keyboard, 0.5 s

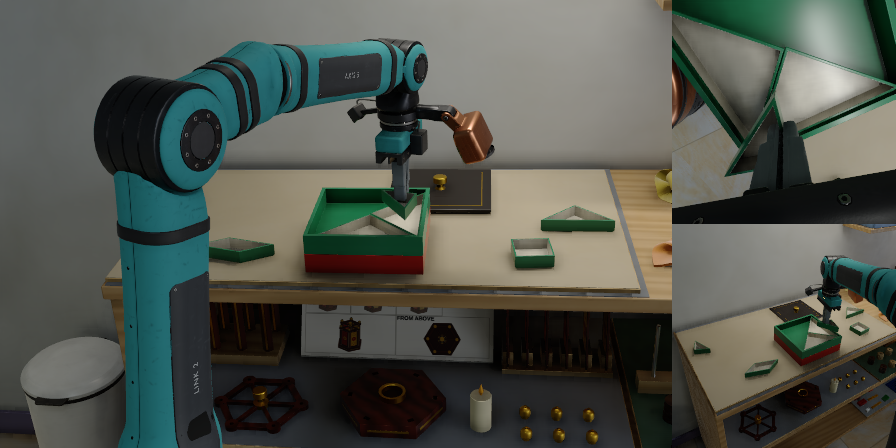R 73 622 1401, 0 100 0, 39 0 92, 2. Camera 1556, -3 43 90, 100 6 0

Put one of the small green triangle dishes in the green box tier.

> a78 f2 w12 e19 x2
